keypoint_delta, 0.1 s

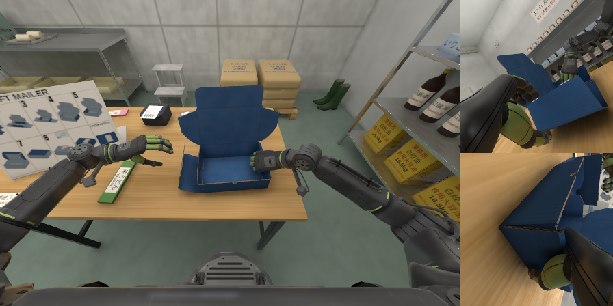R 132 517 385, 5 79 61, -99 11 -6, 6, tips 13 37 123, 21 57 124, 4 58 124, -13 59 121, -28 59 109. L -236 423 350, 69 69 20, -66 72 -20, 61, tips 15 -9 124, 21 -85 125, 4 -85 125, -13 -85 122, -27 -86 109. Base. Head 0 49. Camera 537, 0 75 66, 100 0 0

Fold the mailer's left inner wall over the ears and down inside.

R501506499493501501506500501t500509497i500499500m500500500r500500500l500500500 L504551503522488507513468505t500502500i500498500m500499500r500498500l499497500 B500500500
